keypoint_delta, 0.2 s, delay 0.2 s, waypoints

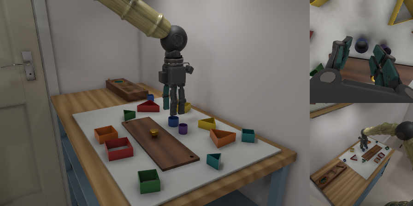R 60 281 777, 0 100 0, 33 0 -95, 51. Base. Camera 358, -1 32 95, 100 2 0

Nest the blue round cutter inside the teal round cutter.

R502528500
